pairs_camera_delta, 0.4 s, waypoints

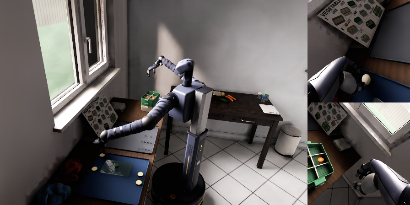R -28 -288 2390, -5 89 45, -99 2 -16, 14, tips 15 32 125, 21 61 125, 4 61 126, -12 62 122, -28 63 109. L -383 352 1595, -5 89 46, 66 37 -66, 18, tips 15 -24 124, 15 -71 126, 6 -44 74, -10 -40 66, -22 -39 60. Base. Camera 1119, 5 -89 -45

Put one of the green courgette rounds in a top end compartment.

R: position x=+0 y=+0 z=+0 grip=-1 thumb thumb_x=+0 thumb_y=+0 thumb_z=+0 middle middle_x=+0 middle_y=+0 middle_z=+0 ring ring_x=+0 ring_y=+0 ring_z=+0 little little_x=+0 little_y=+0 little_z=+0 | L: position x=+0 y=+22 z=+11 rotation rx=+0.0 ry=-0.4 rz=-0.2 grip=+14 thumb thumb_x=+0 thumb_y=+10 thumb_z=+0 index index_x=+0 index_y=-8 index_z=-1 middle middle_x=+0 middle_y=+0 middle_z=+0 ring ring_x=+0 ring_y=+0 ring_z=-1 little little_x=+0 little_y=+0 little_z=+0 | base forward=+0 left=+0 turn_left=+0.0
